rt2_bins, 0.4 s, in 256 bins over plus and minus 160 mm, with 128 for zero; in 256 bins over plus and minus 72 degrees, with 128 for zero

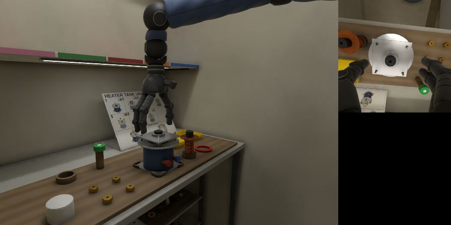R 877 -186 181, 0 0 -100, -4 100 0, 128, tips 0 -76 177, 15 75 178, -15 74 178. Base. Camera 369 310 344, 66 -73 -17, -74 -67 1

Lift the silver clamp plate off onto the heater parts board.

0 128 120 100 128 127 125 39 128 128 128 128 128 128 128 128 128 128 128 128
